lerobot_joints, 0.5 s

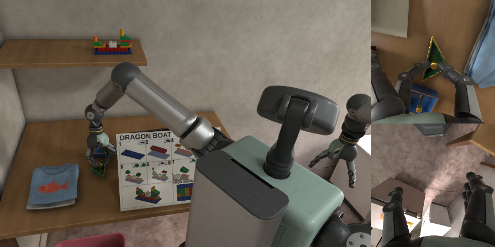R joints 121 15 -100 98 -83 30 83, 485 -26 217, 0 0 -100, 0 100 0, 126, tips 0 -75 145, 23 74 147, 0 74 147, -23 74 147. L joints 37 133 -109 88 -42 43 28, -101 695 49, -9 -23 -97, -93 37 0, 13, tips 0 18 145, 23 -102 129, 0 -12 147, -23 -102 129. Torso joints 601. Base. Camera -514 -231 929, 59 60 -55, 75 -66 8
{"right_j1.pos": 121.4, "right_j2.pos": 14.7, "right_j3.pos": -100.5, "right_j4.pos": 98.5, "right_j5.pos": -83.5, "right_j6.pos": 29.7, "right_j7.pos": 82.7, "right_grip.pos": 100, "right_thumb_x.pos": 0.0, "right_thumb_y.pos": -75.3, "right_thumb_z.pos": 145.1, "right_index_x.pos": 23.0, "right_index_y.pos": 73.7, "right_index_z.pos": 146.7, "right_middle_x.pos": 0.0, "right_middle_y.pos": 73.7, "right_middle_z.pos": 146.7, "right_ring_x.pos": -23.0, "right_ring_y.pos": 73.7, "right_ring_z.pos": 146.7, "left_j1.pos": 36.6, "left_j2.pos": 133.4, "left_j3.pos": -109.0, "left_j4.pos": 88.2, "left_j5.pos": -42.0, "left_j6.pos": 42.8, "left_j7.pos": 28.3, "left_grip.pos": 10, "left_thumb_x.pos": 0.0, "left_thumb_y.pos": 18.4, "left_thumb_z.pos": 145.0, "left_index_x.pos": 23.0, "left_index_y.pos": -102.1, "left_index_z.pos": 129.1, "left_middle_x.pos": 0.0, "left_middle_y.pos": -12.3, "left_middle_z.pos": 146.8, "left_ring_x.pos": -23.0, "left_ring_y.pos": -102.3, "left_ring_z.pos": 129.2, "t1.pos": 601.1, "forward.pos": 0.0, "left.pos": 0.0, "turn_left.pos": 0.0}

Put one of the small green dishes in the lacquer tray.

{"right_j1.pos": 121.4, "right_j2.pos": 14.7, "right_j3.pos": -100.5, "right_j4.pos": 98.5, "right_j5.pos": -83.5, "right_j6.pos": 29.7, "right_j7.pos": 82.7, "right_grip.pos": 100, "right_thumb_x.pos": 0.0, "right_thumb_y.pos": -75.3, "right_thumb_z.pos": 145.1, "right_index_x.pos": 23.0, "right_index_y.pos": 73.6, "right_index_z.pos": 146.8, "right_middle_x.pos": 0.0, "right_middle_y.pos": 73.6, "right_middle_z.pos": 146.8, "right_ring_x.pos": -23.0, "right_ring_y.pos": 73.6, "right_ring_z.pos": 146.8, "left_j1.pos": 33.9, "left_j2.pos": 135.9, "left_j3.pos": -106.5, "left_j4.pos": 89.1, "left_j5.pos": -43.2, "left_j6.pos": 45.0, "left_j7.pos": 27.4, "left_grip.pos": 0, "left_thumb_x.pos": 0.0, "left_thumb_y.pos": 7.4, "left_thumb_z.pos": 140.4, "left_index_x.pos": 23.0, "left_index_y.pos": -91.5, "left_index_z.pos": 138.2, "left_middle_x.pos": 0.0, "left_middle_y.pos": 3.9, "left_middle_z.pos": 139.9, "left_ring_x.pos": -23.0, "left_ring_y.pos": -90.1, "left_ring_z.pos": 138.6, "t1.pos": 601.1, "forward.pos": 0.0, "left.pos": 0.0, "turn_left.pos": 0.0}
